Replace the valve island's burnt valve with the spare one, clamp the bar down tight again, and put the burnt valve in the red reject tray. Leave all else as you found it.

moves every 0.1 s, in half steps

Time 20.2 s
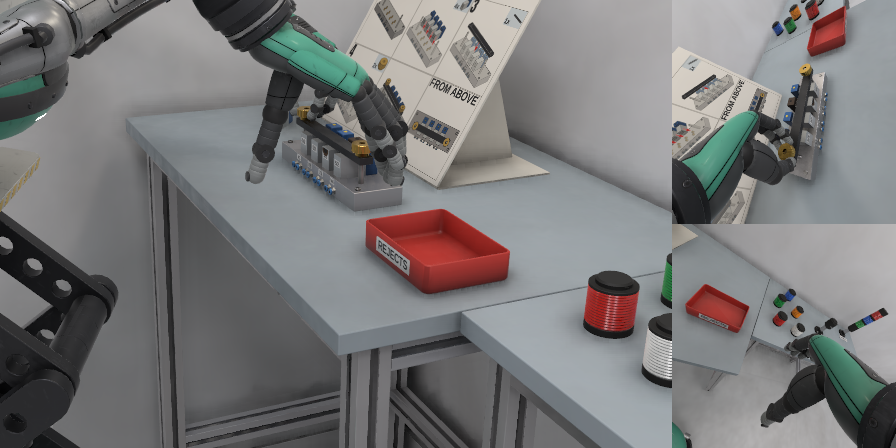C522 R496577460500600500598500517096t515488623i521606624m504606625r487607622l472604602e435543379 L488603609500600500409500541018t516470624i525437625m504436625r490457556l478458550e385541628

L499498504502444500500
L499498504502444500500
L499498504502442500500e492500498
L499498504502442500500
L499498504502442500500
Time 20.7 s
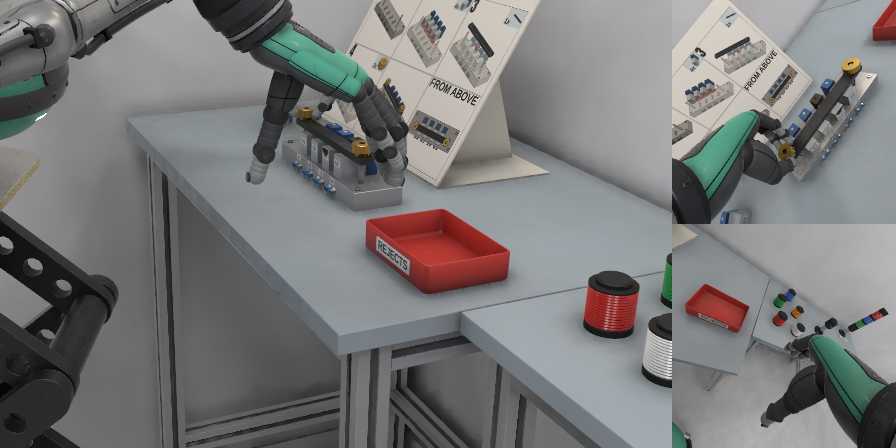C522 R496577460500600500598500517096t515488623i521606624m504606625r487607622l472604602e435543379 L489603608500600500400500491018t516469624i525437625m504436625r490457556l478458550e383539627

L499498504502440500500
L499498504502440500500
L499498504500442500500
L499498504500442500500
L499498504502442500500
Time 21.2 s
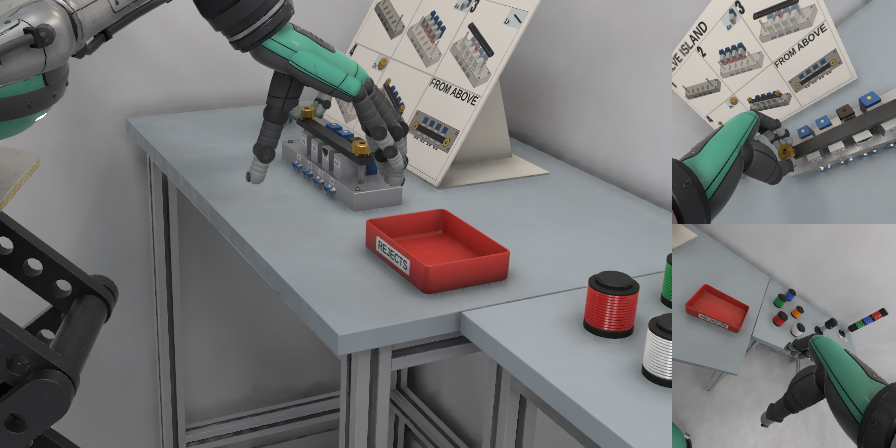C522 R496577460500600500598500517096t515488623i521606624m504606625r487607622l472604602e435543379 L489603608501600499418500443018t516470624i525437625m504436625r490457556l478458550e390540629

L499498504502440502500
L499498504502440502500t502464482i495520492
L497498503502442502500
L497498503502442502500
L495498503502442502500
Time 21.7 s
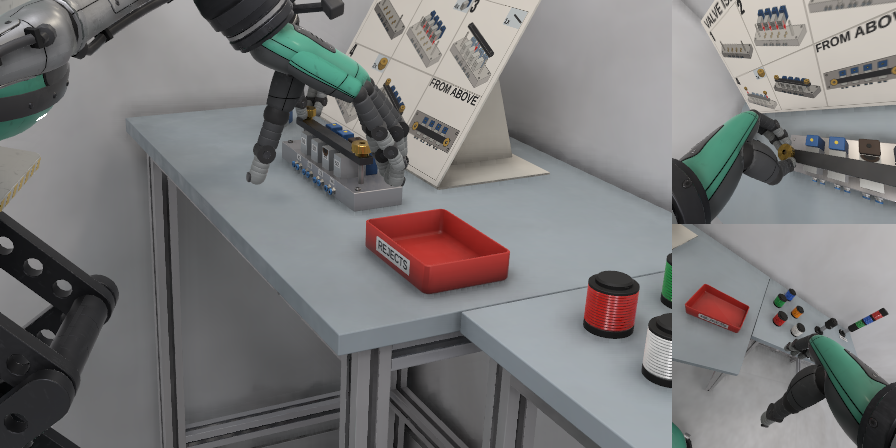C522 R496577460500600500598500517096t515488623i521606624m504606625r487607622l472604602e435543379 L489603608501600500458500409018t516470624i522437625m504437625r490457556l478458550e406541631

L495498503502442502500
L495498503500440502500
L495498503500440502500t501463482
L495498503502442502500
L496498501501442504500e551496491
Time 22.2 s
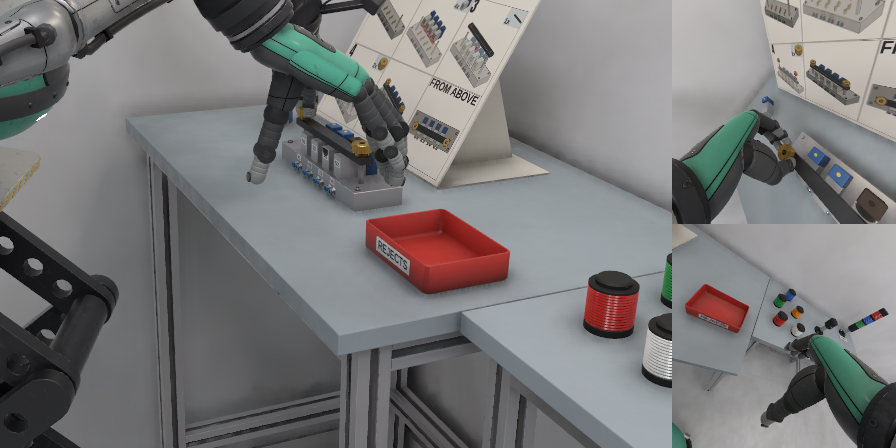C522 R496577460500600500598500517096t515488623i521606624m504606625r487607622l472604602e435543379 L489603609501600500509500400018t515470624i522437625m504437625r490457556l478458550e421542630

L494496501499446504500
L494496501500464502500
hold
hold
Lt501463482
